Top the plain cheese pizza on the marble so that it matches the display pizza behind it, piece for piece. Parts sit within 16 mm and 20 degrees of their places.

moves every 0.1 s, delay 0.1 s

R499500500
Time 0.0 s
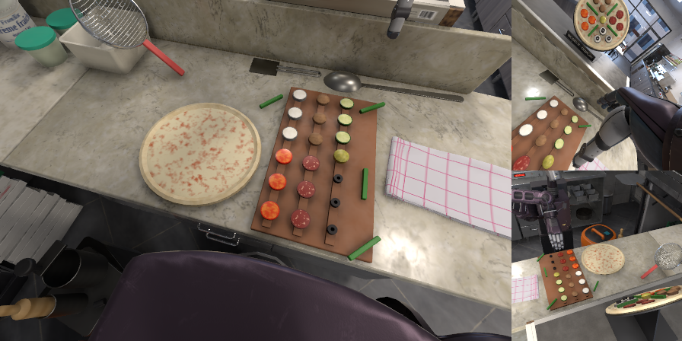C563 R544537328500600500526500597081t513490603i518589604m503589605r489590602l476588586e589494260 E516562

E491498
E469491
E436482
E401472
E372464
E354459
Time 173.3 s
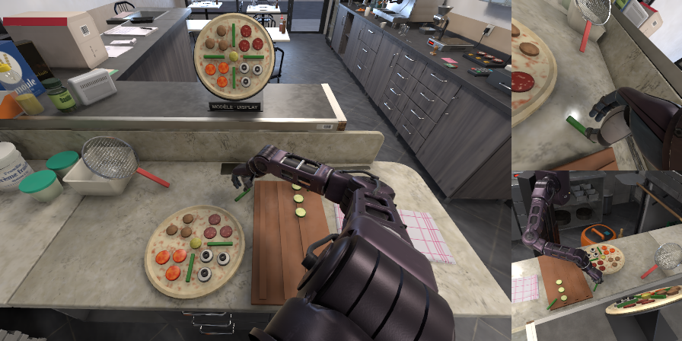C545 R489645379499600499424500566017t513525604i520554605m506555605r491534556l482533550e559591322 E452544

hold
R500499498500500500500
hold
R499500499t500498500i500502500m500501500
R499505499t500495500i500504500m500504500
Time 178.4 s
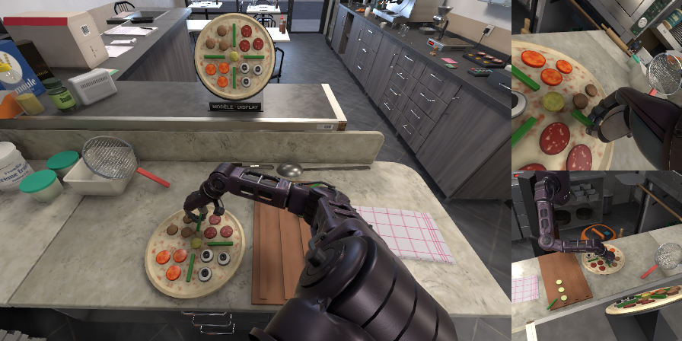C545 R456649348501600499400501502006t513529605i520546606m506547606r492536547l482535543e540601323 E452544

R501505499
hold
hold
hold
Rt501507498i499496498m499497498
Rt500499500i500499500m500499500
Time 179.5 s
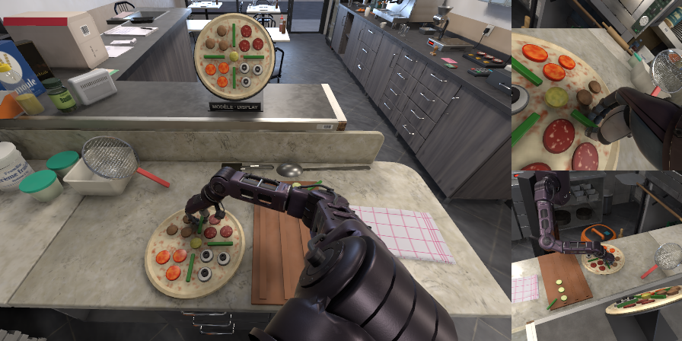C545 R456652348500600499400500502014t512524605i520550606m506551605r492536547l482535543e540602323 E452544

Rr500499503l500499503
R500493499i500499500r500500502
R501481499501501500500r500500502l500500503
R511473504501504500500
R528473510500508500500
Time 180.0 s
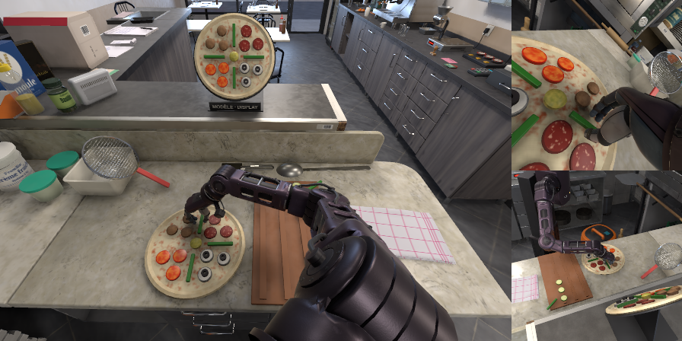C545 R457648348500600500400500503019t513523605i520555606m505555605r492534552l482533547e541601323 E452544

R543481515499511500500r500500502
R550490518500512500500l501500501
R553497520500512500500e543474494
R554500520500513500500r500500501e540471493
R553500520500513500500
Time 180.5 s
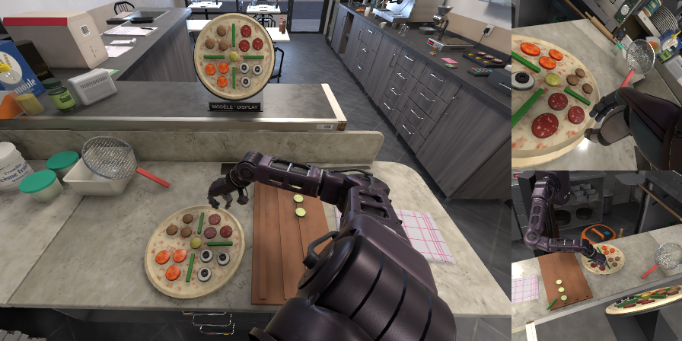C545 R477640356500600500402500521019t513523605i520554606m505555605r492534555l482533550e559590324 E452544

R554499520500513500500
R550500519500511499500
R543500516500510499500
R536500514500508499500e511471499
R537500514500509500500e515498487
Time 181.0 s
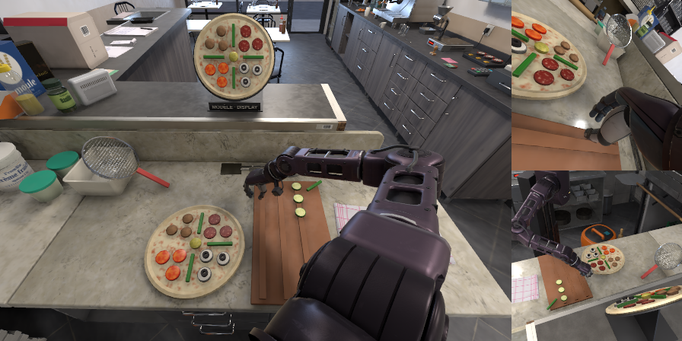C545 R502640366500600500409500541019t513523605i520554606m505555605r492534555l482533550e573570322 E452544

R545501517500511500500
R555500519500513499500
R556499519500512499500
R555500519500512499500
R552502520500512499500
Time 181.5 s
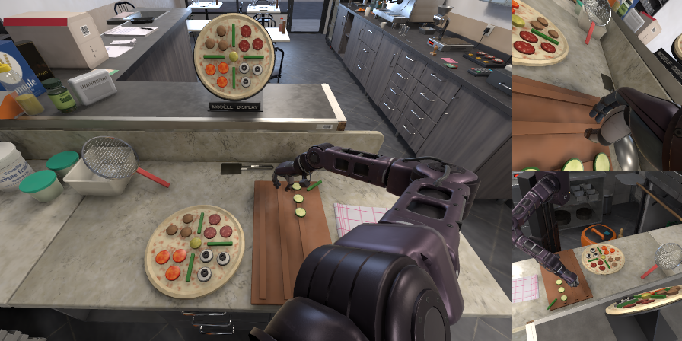C545 R526640376499600500418500557019t513523605i520554606m505555605r492534555l482533550e581574312 E452544

R550503519500513499500
R545504518500513499500e501504496
R538504514500513499500e500502499
R529504511500512499500e499501501
R518503506500510499500e499502501
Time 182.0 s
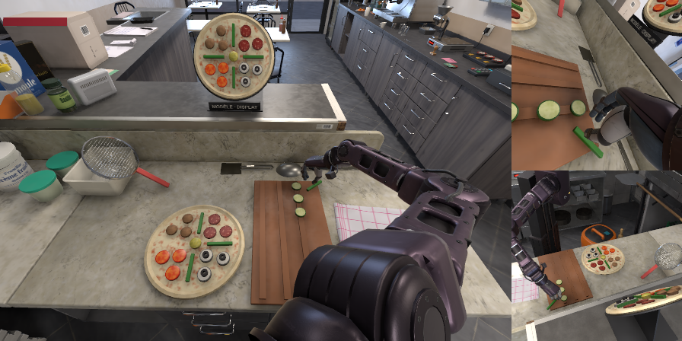C545 R550641385499600500432500574019t513523605i520554606m505555605r492534555l482533550e583577308 E452544

R507501503e499500501
Re499500501
hold
hold
hold
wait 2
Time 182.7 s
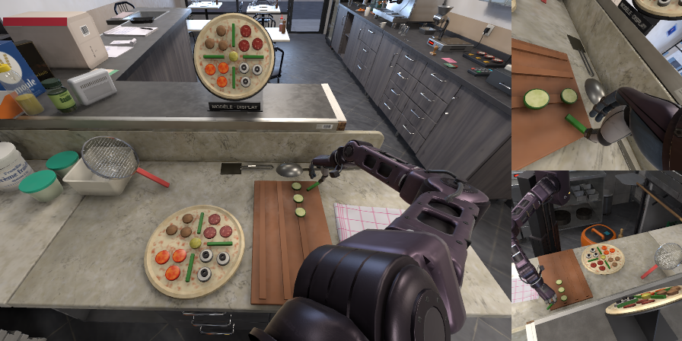C545 R555642387500600500439500579019t513523605i520554606m505555605r492534555l482533550e583578308 E452544

R498499499
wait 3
R499507499t500497500i500504500m500504500
R499515499501501500500
R499517499
R499513500
R499510500
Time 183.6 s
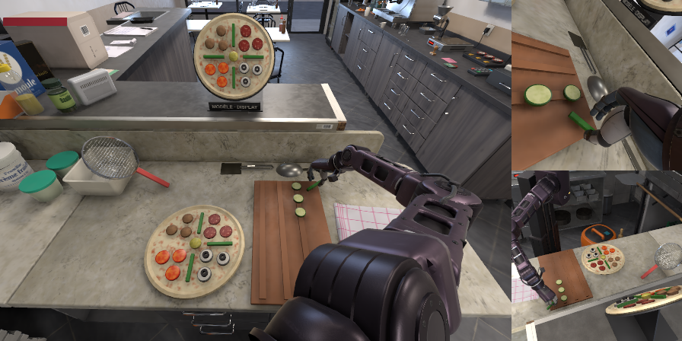C545 R555647387500600500440500580025t512521605i520558606m505559605r492534555l482533550e582580308 E452544

R498508499
hold
R499501499
hold
hold
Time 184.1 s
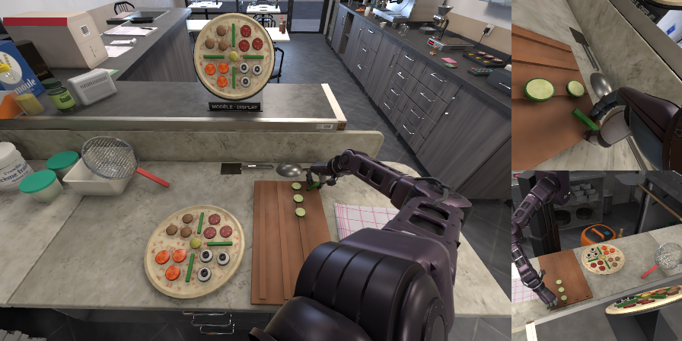C545 R555651388500600500440500580026t512520605i520558606m505559606r492534555l482533550e580582309 E452544

hold
Rt500507500i500493500m500494500
hold
Rt500507500i500493500m500494500
Rt500506499i500493499m500494499
Rt500506500i500493500m500494500
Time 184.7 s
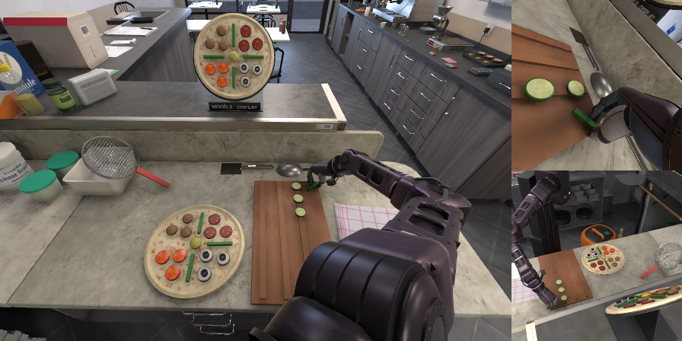C545 R555651388500600500440500580012t512527605i520551606m505553606r492534555l482533550e580583309 E452544

Rt500505500i500494500m500495500
Rt500501500i500498500m500499500
Rt501506497i499497498m500498498
Rt501511495i499495497m500496497r500500498l500500498
Rt502514495i498494497m500495497
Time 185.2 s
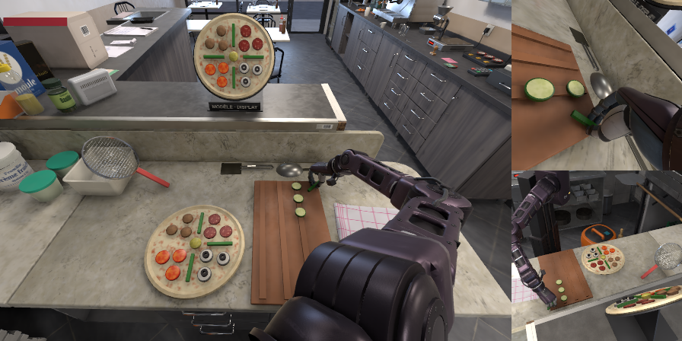C545 R555651388500600500440500580007t512529605i520547606m505549605r492534555l482533550e580582309 E452544

R499494499r500500497
R499485499t502512496m499495498l501500498
R496479497r500500498e508483500
R491479495i499493498r500500498l500500498e508483499
R489484495
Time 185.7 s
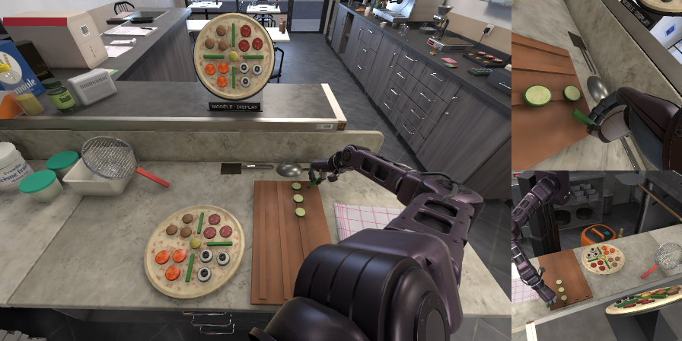C545 R555645387500600500440500580006t512530604i519548605m505549605r492534552l483533547e582579309 E452544

Rr500500498l500500498
R497497498
Rr500500498l500501498
hold
R499500499
Rt501511496r499501499l500501499
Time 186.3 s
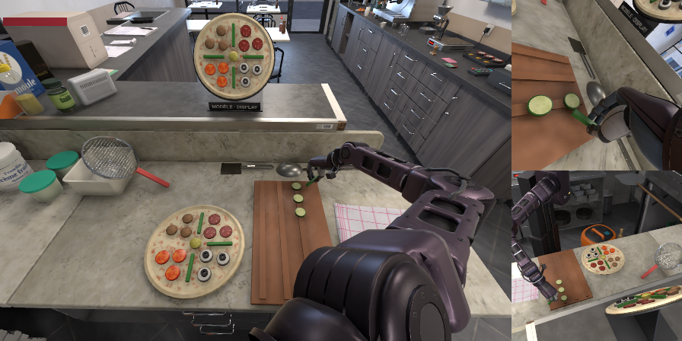C545 R552642386500600500440500580006t512530604i520548606m505549605r492534549l482534544e584576308 E452544

R493499496499502500500e500502499
R482497491499505500500e502505494
R469495485500508500500e503509490
R458494479501508500500r500501499e502509492
R450495476500508500500e499509496
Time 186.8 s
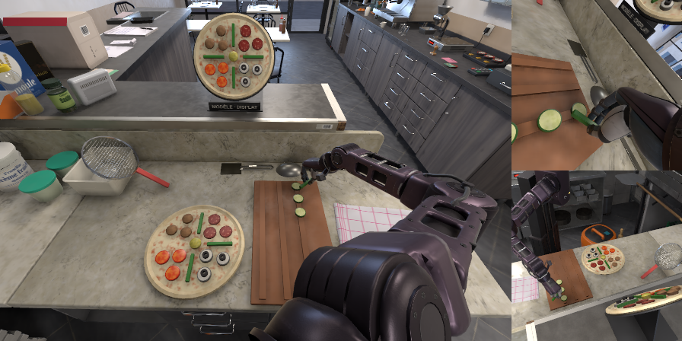C545 R544641382500600500446500584006t512530604i520547606m505549605r491535548l482535543e585578306 E452544

R447498475499508501500
R447499476500509501500
R447500475500509500500
R447499475500509500500
R447500475500508501500
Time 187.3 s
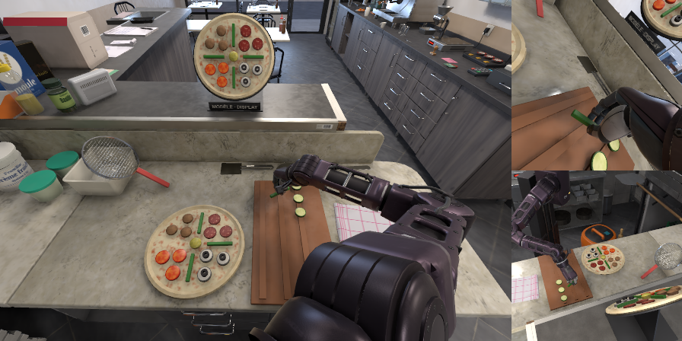C545 R519640370500600500459500591006t512530604i520547606m505549605r491535547l482535543e581585306 E452544

R447500475500508501500e473521514
R447500474500508500500e467524515
R454499478500507500500e468520514
R462499482499506501500e472514513
R470499485499504501500e478502515
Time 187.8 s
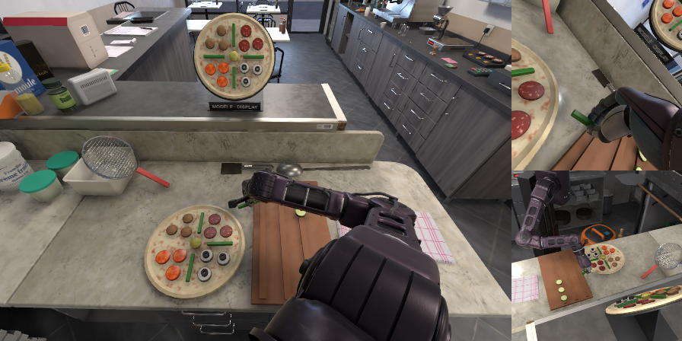C545 R494640358500600500472500596006t512530604i520547606m505549605r491535547l482535543e567597313 E452544

R472500486500503500500e480486525
R473499487500503500500e479469536
R477500489499503500500e478460538
R481500490499503500500e477460533
R482500490499504501500e473463528
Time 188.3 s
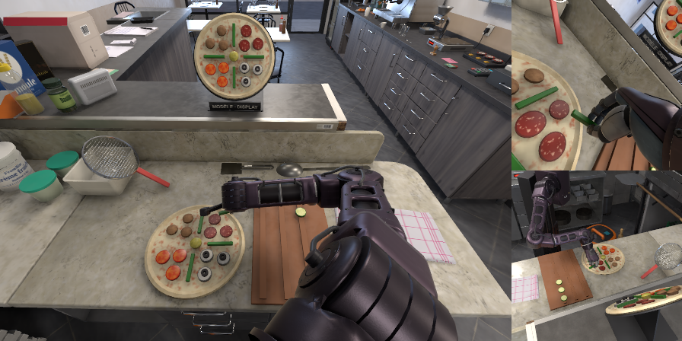C545 R481640351500600500478500598006t512530604i520547606m505549605r491535547l482535543e555589326 E452544

R481500489499504501500e468465525
R480500488499503500500e463467522
R475500486499503499500e452466520
R471499485500505499500e445467516
R467499485500506499500e440470510
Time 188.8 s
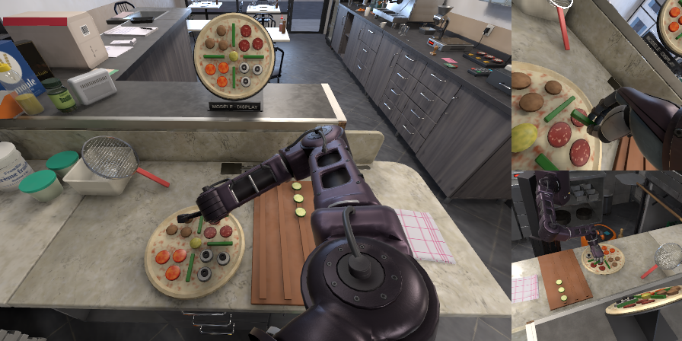C545 R470641345499600499485501599006t512530604i520547606m505549605r491535547l482535543e537571338 E452544

R460499481500506500500e433472503
R454499477500507500500e425477494
R451500475500508499500e426484486
R452504475500508499500e434495480
R460511479500508500500e445500478
